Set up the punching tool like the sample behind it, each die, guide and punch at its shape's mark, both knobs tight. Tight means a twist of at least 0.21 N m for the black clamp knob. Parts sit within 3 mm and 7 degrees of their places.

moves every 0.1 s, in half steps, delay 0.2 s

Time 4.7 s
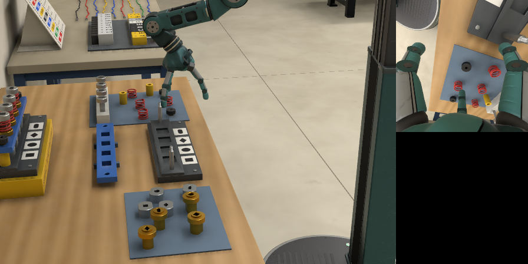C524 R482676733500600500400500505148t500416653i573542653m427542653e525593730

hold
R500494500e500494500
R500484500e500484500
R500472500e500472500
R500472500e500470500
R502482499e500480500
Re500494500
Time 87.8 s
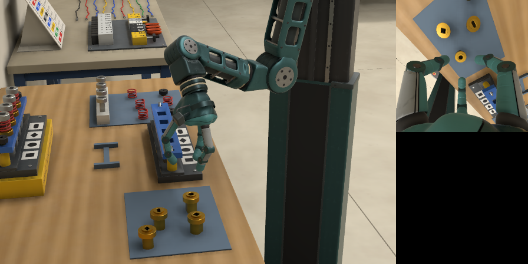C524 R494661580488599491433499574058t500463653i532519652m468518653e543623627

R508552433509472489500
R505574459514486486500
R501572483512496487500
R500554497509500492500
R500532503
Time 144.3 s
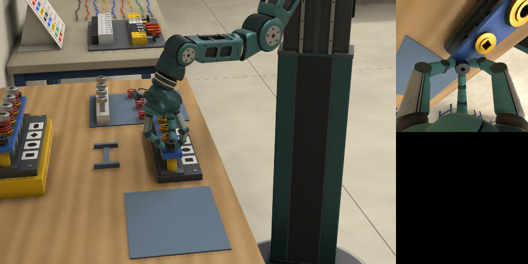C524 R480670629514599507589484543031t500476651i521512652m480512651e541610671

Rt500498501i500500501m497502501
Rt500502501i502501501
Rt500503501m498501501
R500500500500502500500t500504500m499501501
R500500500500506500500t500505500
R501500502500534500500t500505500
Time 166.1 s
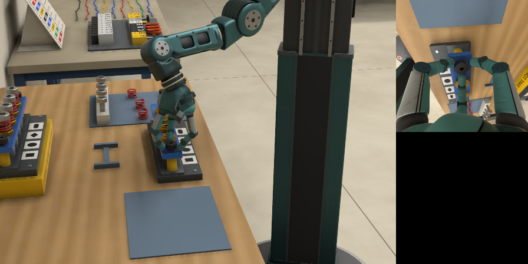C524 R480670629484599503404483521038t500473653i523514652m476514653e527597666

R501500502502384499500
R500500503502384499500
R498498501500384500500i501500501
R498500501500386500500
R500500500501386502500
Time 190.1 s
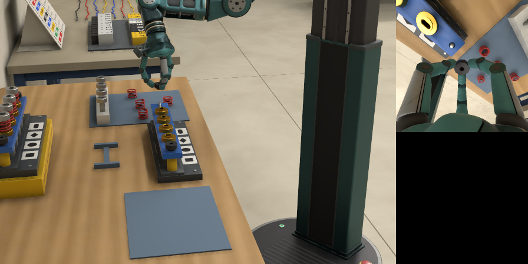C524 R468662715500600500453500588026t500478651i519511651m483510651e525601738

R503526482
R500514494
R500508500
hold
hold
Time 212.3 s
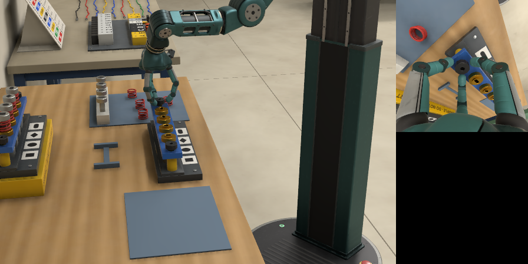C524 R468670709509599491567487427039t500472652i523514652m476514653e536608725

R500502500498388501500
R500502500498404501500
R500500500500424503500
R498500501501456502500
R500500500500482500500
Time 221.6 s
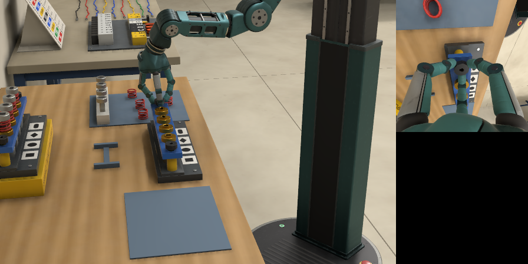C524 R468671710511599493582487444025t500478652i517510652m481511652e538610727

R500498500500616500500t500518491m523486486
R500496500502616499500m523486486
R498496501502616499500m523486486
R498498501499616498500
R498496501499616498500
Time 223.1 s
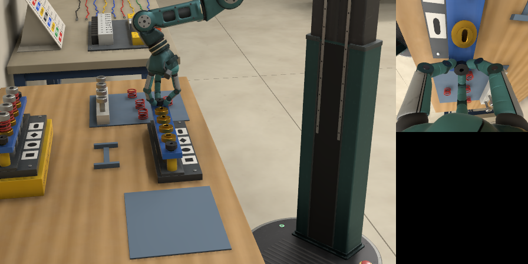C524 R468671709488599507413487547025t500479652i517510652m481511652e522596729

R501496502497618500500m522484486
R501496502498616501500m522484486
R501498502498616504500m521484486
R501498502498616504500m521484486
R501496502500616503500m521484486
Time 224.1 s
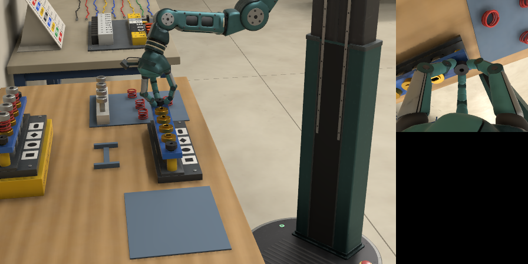C524 R468671710511599508579486560025t500478652i516509652m482511652e539612732

R499496498500518503500m521483486
Rt499514494i488492493m515486491
Rt499515493i486491492m517485489
Rt499514494i488492494m515486491
Rt499514494i488492494m515486491
Rt500507497i494496497m508493496
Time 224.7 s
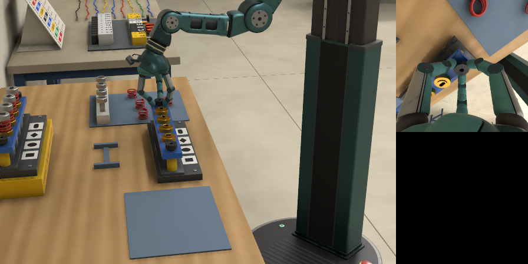C524 R468671710511599505589488543025t500478652i517510652m481511652e541613732

R499498498500496500500t500500499i499500500m501500500
R502498499502470499500t500499500i501500500m499500500
R502498499502428499500t500499500i501501500m499501500
R502498499502394499500t500498500i501501499m499501499
R502500499499382498500t500498500i501501499m498501500
R502500499499380498500t500497500i503502499m497502500
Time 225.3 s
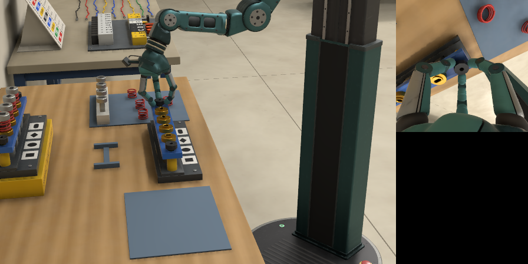C524 R468671710508599511563486577031t500475652i520511653m479512653e539611733

R503500500500380500500t500499500i502501500
R502498499500380500500i503502500
R500500500499380498500t500499500
R500500500499380498500
R501500502500380500500
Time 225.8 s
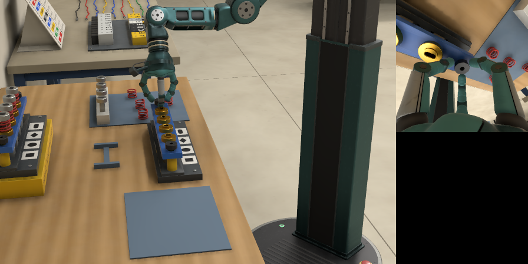C524 R468671709496599513474486596036t500473652i522513652m477514653e531606733

R501498502500380500500
R501498502500378500500i501500501
R500498500502380499500
R500500500502380499500
R500498500502380499500
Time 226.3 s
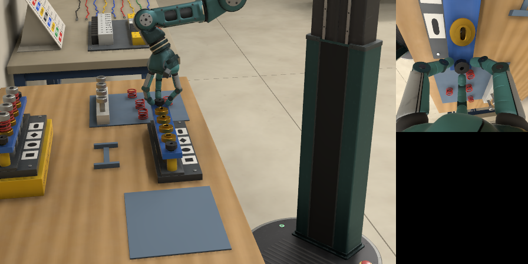C524 R468671710486599501402486514039t500472652i524514653m476514653e520594727

R501500502500380500500
R500498500500380500500
R500500500500380500500
R499500498501380502500
R500502500501380502500
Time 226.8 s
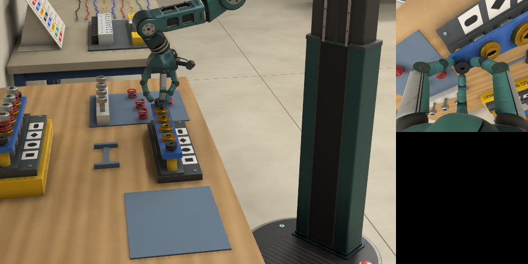C524 R468671710492599488440486421039t500472652i524514653m476514653e522595723

R498502501501380502500
R499502498501380502500
R500500500501390502500
R500500500503408500500
R500500500500438500500
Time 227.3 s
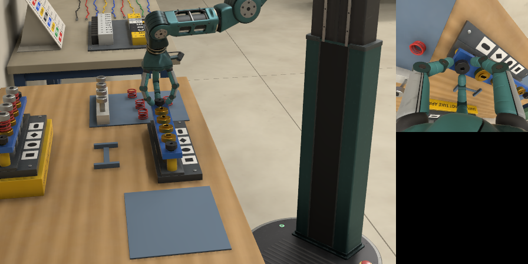C524 R468671710505599488538487408039t500472652i524514653m476514653e533605724

R500502500500470500500
hold
hold
hold
Rt500505500i495497500m505497500
hold
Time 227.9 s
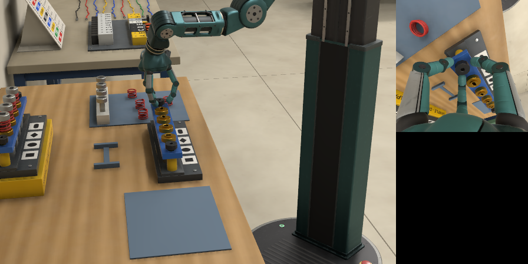C524 R468671710508599490562487422039t500472652i524514653m476514653e535607725

R500500500500504500500t500505500i495497499m505497499
R500500500500514500500t500505500i495497499m501500499
R500500500500550500500t500505500i495497499
R503500500500590500500t500504498i494496497m508495497
R502500499500610500500t500511495i485491492m518490492
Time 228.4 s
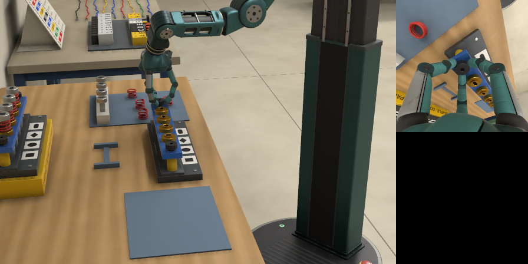C524 R468671710507599489550487414028t500479653i519511653m479512653e534606725

R502500499500616500500t500518490i475486485m526485485
R502498499500616500500t500521489i473485482m529484482
R502498499500616500500t500520489i473485482
R500498497499614498500i473485482
R500496497499616498500
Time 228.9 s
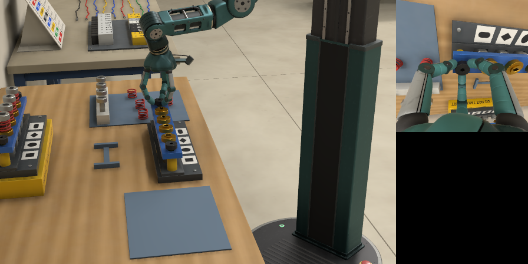C524 R468671710495599488464487408025t500481651i518510652m481511652e527599723

R499496498499616498500t500519490
R499496498499616498500
R499496498498616501500
R497498500498616501500
R497498500498616501500
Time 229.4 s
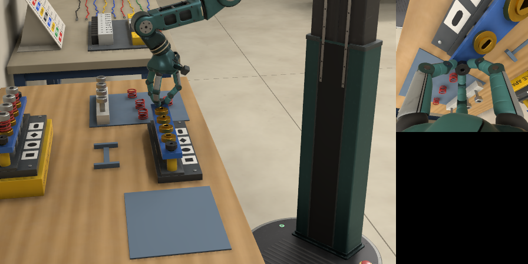C524 R469671709487599499401487491024t500481651i518510652m481511652e519592725

R497496500497618500500
R496498501498618501500
R496498501498618501500
R497496503498618501500
R497498503497616503500
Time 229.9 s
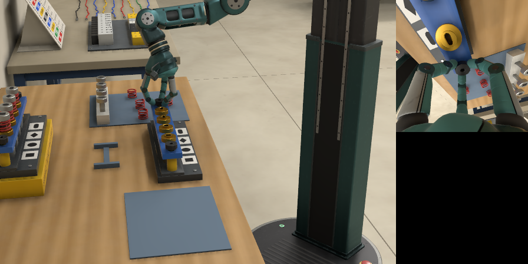C524 R468671709493599512439486578025t500481651i518511652m481511652e525600731

R494498500498602504500i472485482m525487484
R497498500500580503500
R498498501500548503500
hold
hold
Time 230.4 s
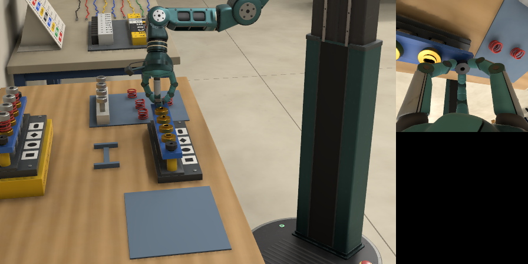C524 R468671709502599513510487599024t500479652i519511652m484509652e534608733

Ri472484482m524487484
Rt500516492i478488487m519490489
Rt500506498i492496497m507497497
R496496501t500499500i501500500m499500500
Rt500499500
R496494501500502500500t500499500i501501500m499501500
R498486501490500501500t500499499i502501499m499501499
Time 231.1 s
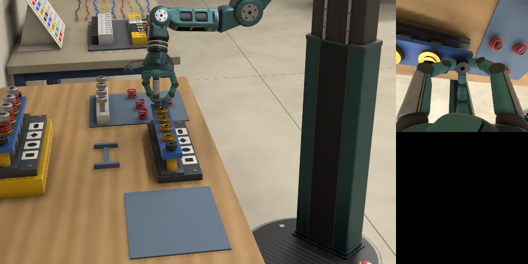C524 R468671709501599513512487598028t500477652i520512653m482510652e534608733

R500474503481500503500t500495499i505503500m495503499
R501460504481500503500t500493500i505503500m493504499
R501452502486500502500t500496501
R502464499t500498501m497502501
R502486499
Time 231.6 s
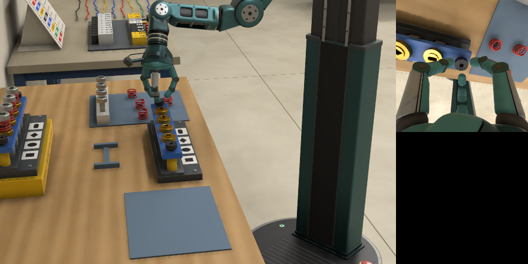C524 R468664710500600502512498599041t500471652i525514652m476514652e535610736

hold
hold
hold
hold
B500500497
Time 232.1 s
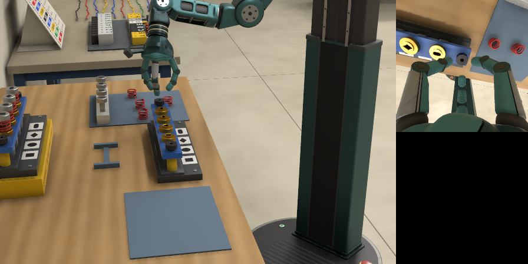C524 R468661709500600500512500599044t500470653i526515652m474515653e535610737

B500500489
B500500476
R498500501 B500500463
B500500451
R498500504 B500500441
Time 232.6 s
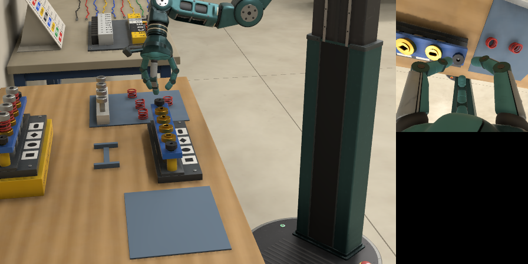C524 R466661715500600501516500599044t500470653i526515652m474515653e534610740

B500500432
B500500425
R501500502 B500500421
B500500418
B500500418
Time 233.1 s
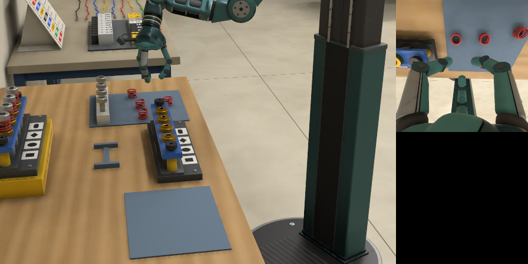C524 R460661747500600500538500592044t500470653i526515652m474515653e532609757

B500500420
B500500424
B500500430
B500500438
B500500448
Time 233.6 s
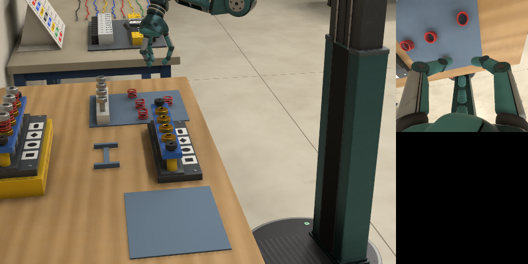C524 R461661783500600500560500580044t500470653i526515652m474515653e533609772

B500500459
R500500497 B500500471
R499500496 B500500484
B504500493
B516500493
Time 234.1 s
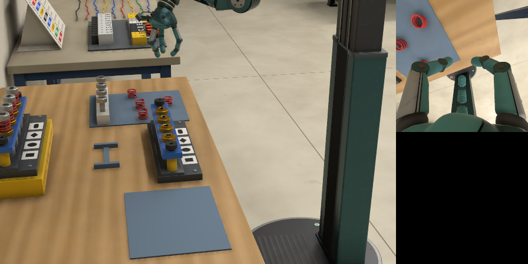C524 R468661807500600500574500567044t500470653i526515652m474515653e537610784

B533500486
R492504499 B547499480
B552499477
R488506502 B549499478
B539499483
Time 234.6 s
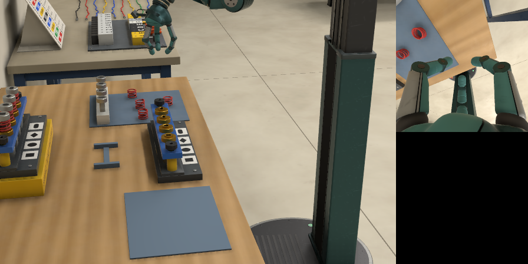C524 R457661812499600501577500564044t500470653i526515652m474515653e521610786

R510494499 B523500489
hold
hold
hold
hold
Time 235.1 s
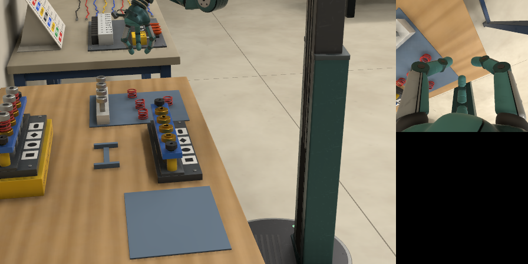C524 R445662817500600500580499561044t500470653i526515652m474515653e512610788

hold
hold
hold
hold
hold
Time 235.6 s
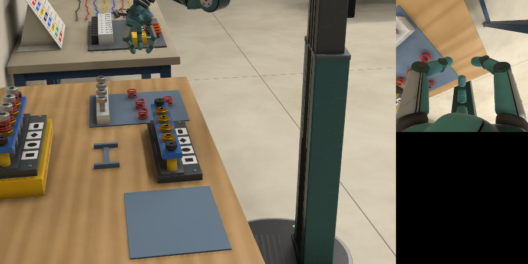C524 R445662817500600500579500561044t500470653i526515652m474515653e512610788

hold
R499484483500496500500t500497500i503502500m497502500
R502472462500492500500t500496500i504502500
R506478424500486500500
R512498390500482500500
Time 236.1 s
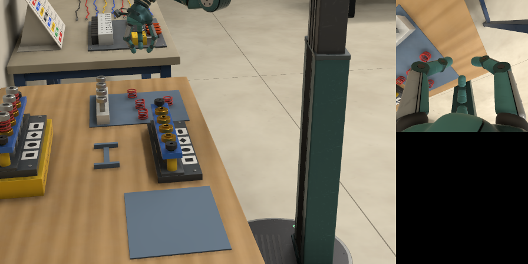C524 R445659815500600500578500562047t500468653i527516652m472516653e512611786

R513518371499476498500
R512528366499472498500
R510532366499470498500
R510534366498470501500
R512534366498470501500
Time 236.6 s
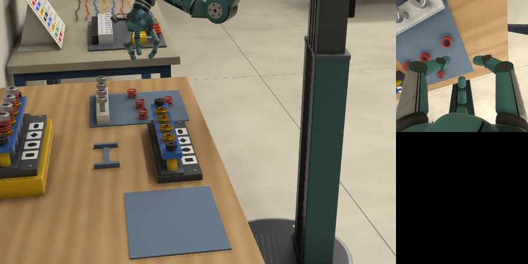C524 R448661786500600501565499576051t500466653i530517652m471517653e519618771

R515532366497470500500
R514532365499472498500
R512536369499474498500
R510544379498478501500
R509550396498482501500
